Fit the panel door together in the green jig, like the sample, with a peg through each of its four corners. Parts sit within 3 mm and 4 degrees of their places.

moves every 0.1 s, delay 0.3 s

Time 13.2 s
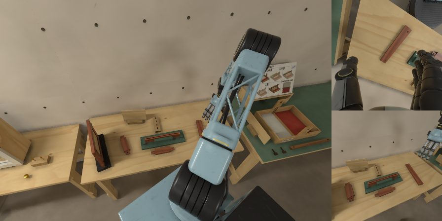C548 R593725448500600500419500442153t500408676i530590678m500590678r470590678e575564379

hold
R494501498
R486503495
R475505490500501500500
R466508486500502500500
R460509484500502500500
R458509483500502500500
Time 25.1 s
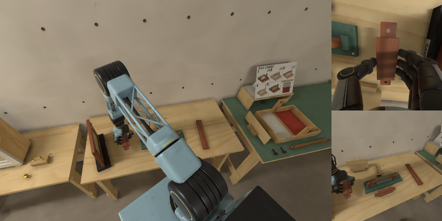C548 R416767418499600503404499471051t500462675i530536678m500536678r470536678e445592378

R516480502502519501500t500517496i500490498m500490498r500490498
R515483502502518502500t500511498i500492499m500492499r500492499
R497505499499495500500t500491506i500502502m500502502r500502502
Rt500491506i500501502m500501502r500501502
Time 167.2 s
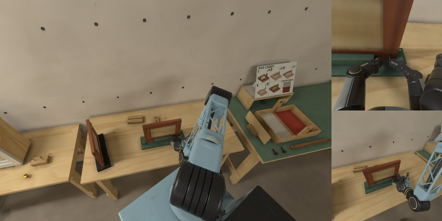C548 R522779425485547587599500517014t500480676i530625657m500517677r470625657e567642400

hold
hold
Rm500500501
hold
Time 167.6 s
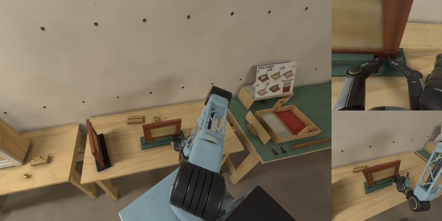C548 R522779424485547587599500517015t500480676i530625657m500518678r470625657e567642400

R499500499
R499500498
R500500496
R502501495m500499499
R505501494
R509500496m500499499
R513499498
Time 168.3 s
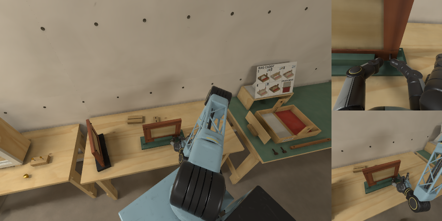C548 R522779424485546587599500517016t500480676i530625657m500519679r470625657e567643400

R515499501
R514500502
R510500503
R506500502
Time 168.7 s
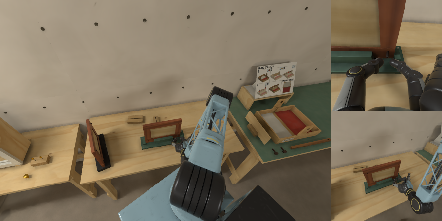C548 R526779422485546587599500517015t500480676i530625657m500518678r470625657e569643399

R503499501
hold
hold
hold
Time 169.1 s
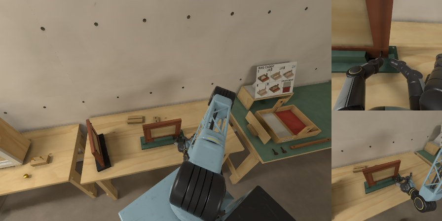C548 R530779423485547587599500517015t500480676i530625657m500518678r470625657e572641399

R500500501
R501500503
R500501504
R499501504
R499500504
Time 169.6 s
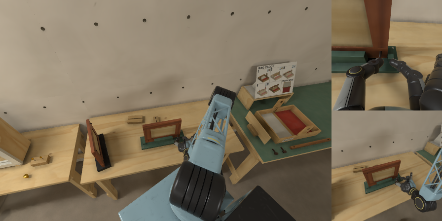C548 R530779423485547587599500517015t500480676i530625657m500518678r470625657e572641399

R499500503
R499500503
R499500503
R499499503
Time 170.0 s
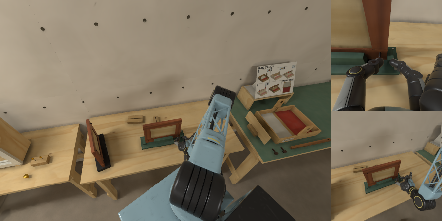C548 R530779425485546587599500517015t500480676i530625657m500518678r470625657e571641399

R499499503
R499500502
R499500502
R499500502
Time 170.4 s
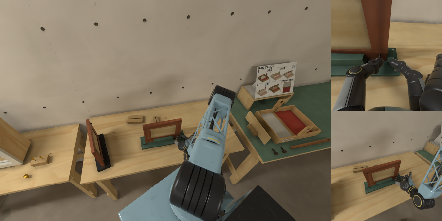C548 R530779426485547587599500517015t500480676i530625657m500518678r470625657e571640399

R499499503
R500500502
hold
hold
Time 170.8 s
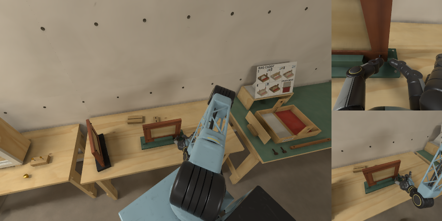C548 R530779427485546587599500517015t500480676i530625657m500518678r470625657e571640399

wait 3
R502498493498499500500
R506495487496498499500
R511492486492498499500
R516491490489498498500
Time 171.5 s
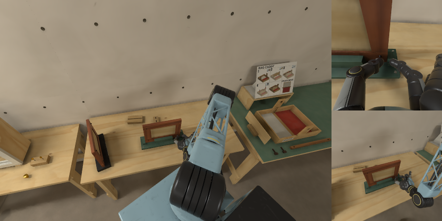C548 R530779428485546587599500517015t500480676i530625657m500518678r470625657e571640399

R520490495486498497500
R521490499485499497500
R523489502484500497500
R523489504484500497500
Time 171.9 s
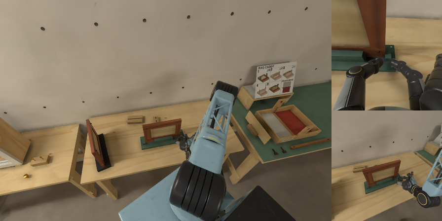C548 R534777423484555582598500519015t500480676i530625657m500518678r470625657e572631399

R522489507484500496500
R520490509483500496500
R517490511483500496500
R515491512483500496500
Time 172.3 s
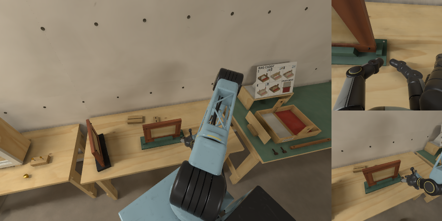C548 R543773422486571568598501520015t500480676i530625657m500518678r470625657e571612399

R512493514483500496500
R509494517484499496500
R506494521484500496500
R505495522483500496500
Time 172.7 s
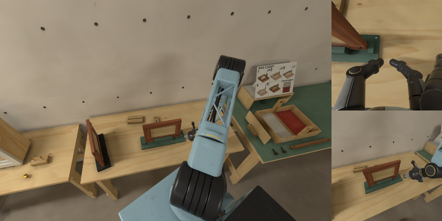C548 R550770426489586551598500520015t500480676i530625657m500518678r470625657e566595398

R504495523483500496500
R504496522484500496500
R503497523484500497500
R500499523484500497500
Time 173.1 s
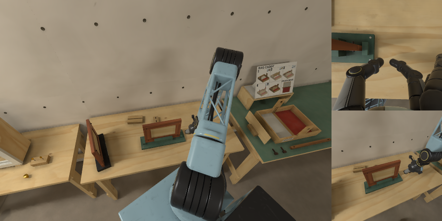C548 R553768433494595530598500520015t500480676i530625657m500518678r470625657e560587397

R496501523484500496500
R489503523484499496500e482521512
R485504523484499496500
R484505523485500496500
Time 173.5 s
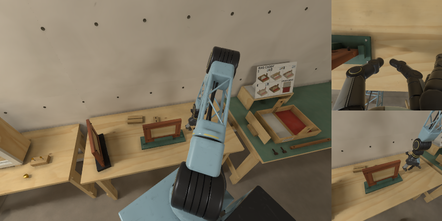C548 R555767442498600508598501520015t500480676i530625657m500518678r470625657e557588399

R482507522485500497500
R479508519485500497500
R476508512487499497500
R473508507490500497500
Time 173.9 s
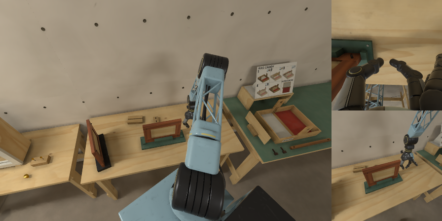C548 R550769450503599486598500520015t500480676i530625657m500518678r470625657e549599404

R470508501493500498500
R468510496494500499500
R469511492495500499500e482517503
R471512489497500499500
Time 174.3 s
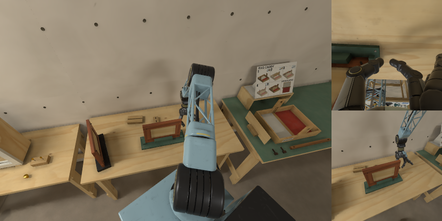C548 R541772456507594468598500520015t500480676i530625657m500518678r470625657e539614408

R479510486
R488507486499499500500
R496503491
hold
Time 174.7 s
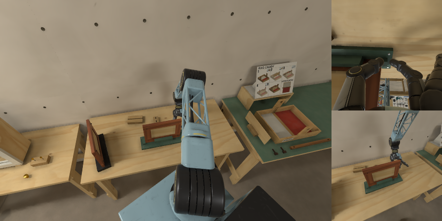C548 R528776453508592461598500520015t500480676i530625657m500518678r470625657e531621409

R500500500
hold
hold
R501500499
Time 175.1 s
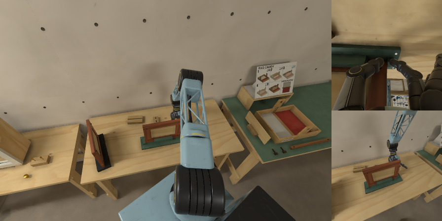C548 R525778449509591460598500521015t500480676i530625657m500518678r470625657e528621410

R502500497
R502500496
R502500495
R501500495
R501500496
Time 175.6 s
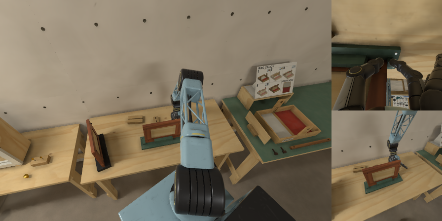C548 R525778448509591460598500521015t500480676i530625657m500518678r470625657e529620410

R500500497
R501500497
hold
R500500498
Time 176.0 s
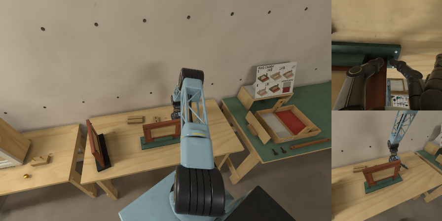C548 R526778447509591460598500521015t500480676i530625657m500518678r470625657e529619410

hold
R500500499
hold
hold
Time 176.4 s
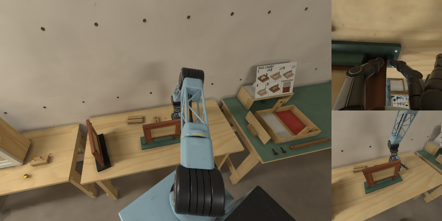C548 R526778446509591460598500520015t500480676i530625657m500518678r470625657e529619410

hold
hold
R498498507t500497500m500503500
R496496514
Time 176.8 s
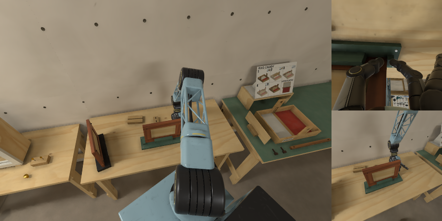C548 R526778446509591460598500521015t500480676i530625657m500518678r470625657e529619410

R488492518500496500500m500503500
R480489517499492500500
R475486517499488499500
R474487516498486499500e476504500
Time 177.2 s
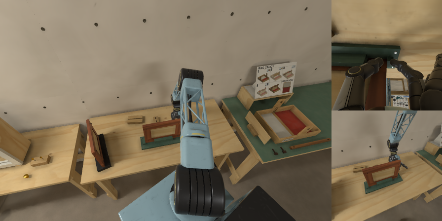C548 R525777449509591460598500521019t500478676i530625657m500520678r470625657e529620410

R472488515498484499500
R471490512498485499500
R470493509499485499500
R470497507499484499500
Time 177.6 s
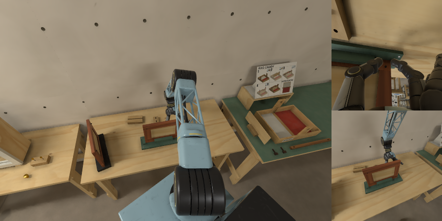C548 R515772456516590460593500538021t500477676i530625657m500521678r470625657e520621410

R471500506499484499500
R471503506499484499500
R471503506500484499500e477509497
R471502506500484499500
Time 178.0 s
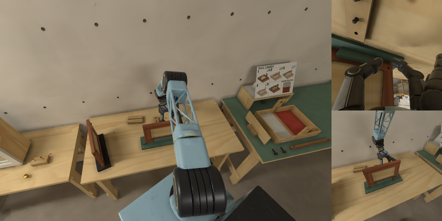C548 R503769460526589463582500558021t500477676i530625657m500521678r470625657e509623410

R471502507500485500500
R471504506499485500500
R471507505499486499500
R473509505500487499500
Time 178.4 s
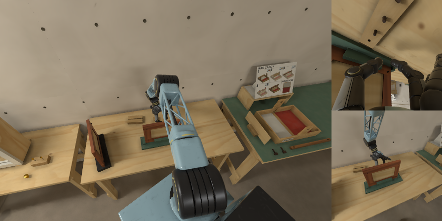C548 R491770463535589470567500575021t500477676i530625657m500521678r470625657e498627408

R479511504500490500500
R485509503501494500500
R493506501501497500500
hold
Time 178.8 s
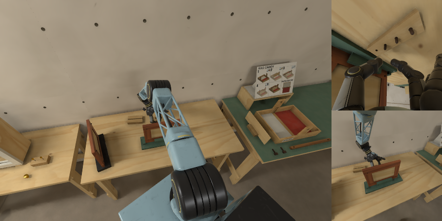C548 R480774466540588476551500586021t500477676i530625657m500521678r470625657e489633406

R499500500
hold
hold
R500501500
R500503500
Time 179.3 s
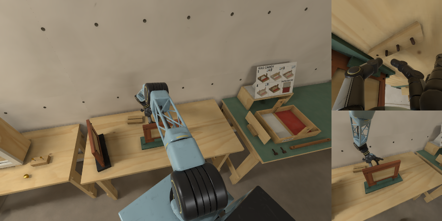C548 R477776466541588478547500588021t500477676i530625657m500521678r470625657e485636404

R500506500
R500507500
R500506500
R500506500
R500506500
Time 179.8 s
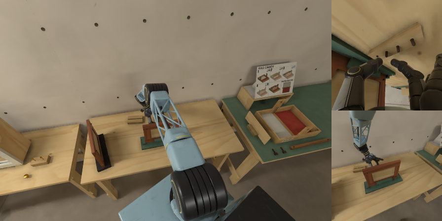C548 R477777466541588478548500588021t500477676i530625657m500521678r470625657e485638404

R500506500
R500504500
R500504500
R499503500
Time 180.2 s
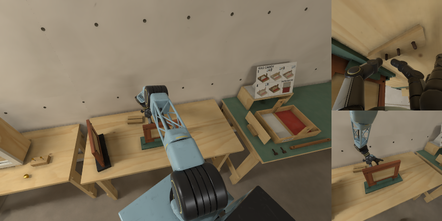C548 R477780466541588478548500588021t500477676i530625657m500521678r470625657e485641404

R500503500
R500503499
hold
hold
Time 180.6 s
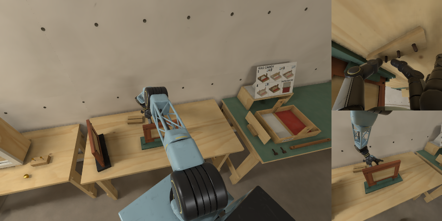C548 R477781466541588478548500588021t500477676i530625657m500521678r470625657e484643403

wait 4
Rt500503500m500497500
Rt500505500m500495500
Rt500505500m500495500
Rt500505500m500495500
Rt500505500m500495500
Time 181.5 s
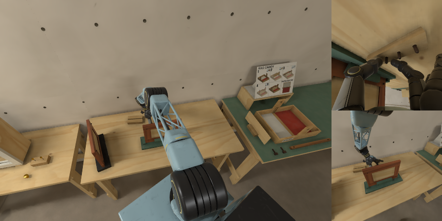C548 R477782466541588478547500588020t500477676i530625657m500520678r470625657e484643403

Rt500505500m500495500
Rt500505500m500495500
Rt500502499m500498499
Rt500504497i500497503m500492496r500498502
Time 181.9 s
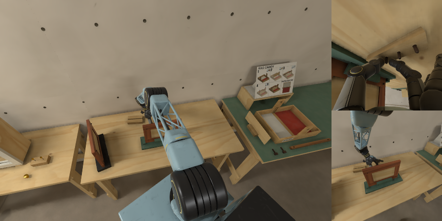C548 R477782466541588478547500588009t500483676i530625657m500515678r470625657e484643403

Rt500507496i500493506m500487494r500494505
Rt500505498m500491496r500490508
Rt500503499i500492506m500494498
Ri500492506r500492506
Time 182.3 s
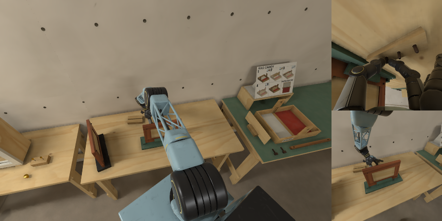C548 R477782466541588478547500588005t500485676i530625657m500513678r470624657e484643403

Ri500492506r500492505
Ri500492505r500492505
Ri500493505r500494504
Ri500494503r500494504
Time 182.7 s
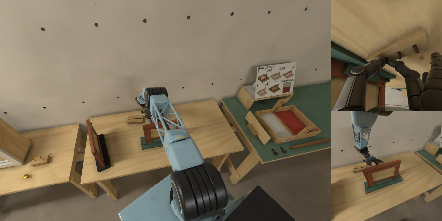C548 R477782466541588478547500588004t500485675i530616664m500512678r470615665e484643403

Ri500495503r500495503
hold
hold
Ri500506496r500506496
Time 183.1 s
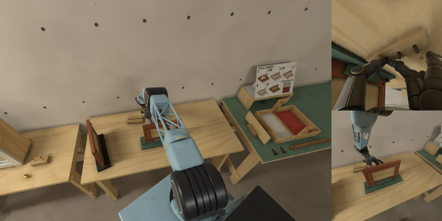C548 R477782466541588478547500588004t500485675i530607670m500512678r470607671e484643403

hold
Ri500506496r500506496
Ri500506496r500506496
Ri500506496r500506496
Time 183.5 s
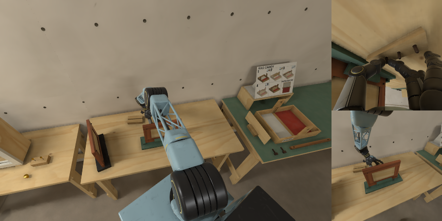C548 R477782466541588478547500588004t500485675i530606670m500512678r470605671e484643403

Ri500506496r500506496
Ri500506496r500506496
hold
hold
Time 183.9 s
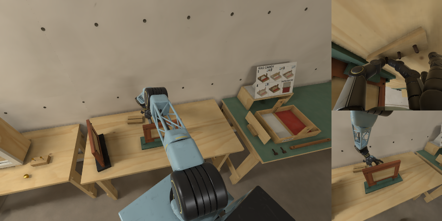C548 R477782466541588478547500588004t500485675i530614666m500512678r470613666e484643403

R500498500
R500497500
R500495500
R500494500
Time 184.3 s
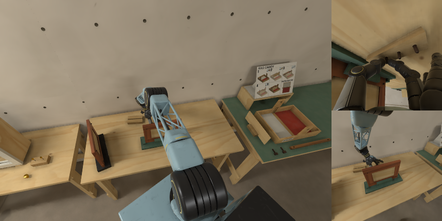C548 R477782466541588478547500588004t500485675i530619662m500512678r470617663e484643403

R500493500
R500492500
R500490500
R500489500
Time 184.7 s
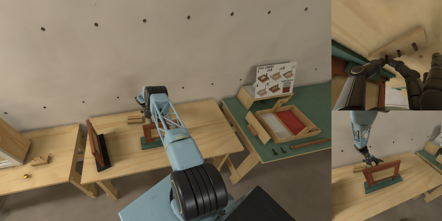C548 R477780466541588478547500588004t500485675i530619662m500512678r470617663e484641404

R501491500
R501492500
R500494500
R500495500
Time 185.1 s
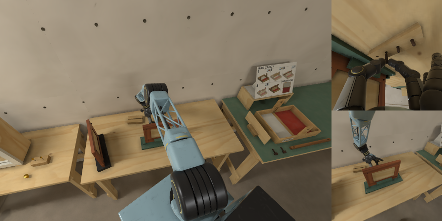C548 R477776466541588478547499588004t500485675i530619662m500512678r470617663e485637404

hold
R500499500
hold
hold
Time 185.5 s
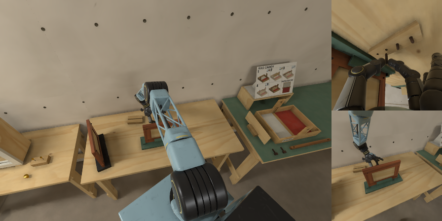C548 R477774466541588478547500588004t500485675i530619662m500512678r470617663e485634404

R500492498
R500482497
R500470496500501501500
R500463493500503501500e510459502
R500459492501506502500
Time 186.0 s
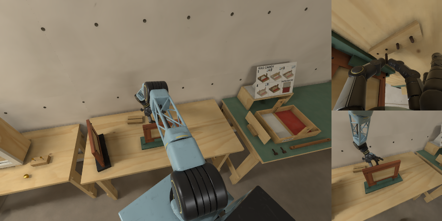C548 R477773466541588478547500588004t500485675i530619662m500512678r470617663e485633404

R500458491502508503500
R500458490502510504500
R499459489502510504500
R500462488502510504500
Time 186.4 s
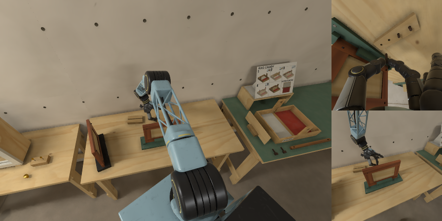C548 R477759463539589478551499586004t500485675i530619662m500512678r470617663e488616405

R499463487503510505500e518456492
R498465485505511506500
R497467484506512506500
R498470484507513506500
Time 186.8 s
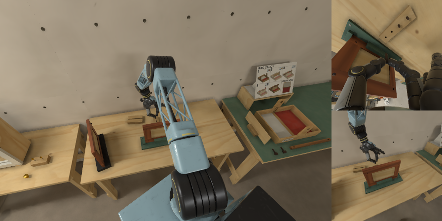C548 R476743459531592477562499578004t500485675i530619662m500512678r470617663e492596403

R497472483507513507500
R497472484507513507500
R497472484507513507500
R497475482507513506500e514462481
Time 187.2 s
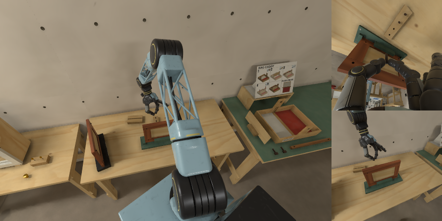C548 R475728453520596481574498567004t500485675i530619662m500512678r470617663e499576397

R498478479507512506500
R498485476509510506500
R497491473512509506500
R496495469513508505500
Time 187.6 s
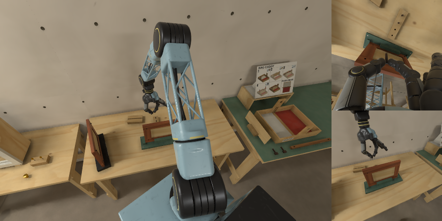C548 R474718446508599490585498552004t500485675i530619662m500512678r470617663e504559389

R496497467513507505500
R498499469512506504500
R498500471511506504500
R497500473511506504500
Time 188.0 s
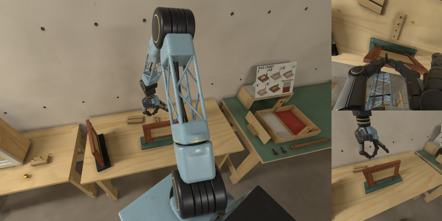C548 R472714436499600505592499539004t500485675i530619662m500512678r470617663e502546379

R497499474510506503500
R497499475510505503500
R497502474511506503500
R497506472512507504500e453506478
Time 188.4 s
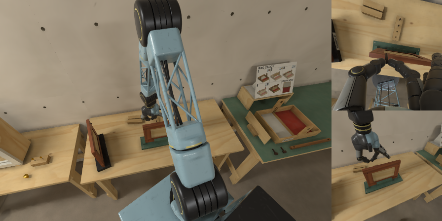C548 R471713424494597522595499531004t500485675i530619662m500512678r470617663e490538368

R497512472514506504500
R499520475516503503500
R499527479516500503500e452543509
R498532482515500503500e465552524
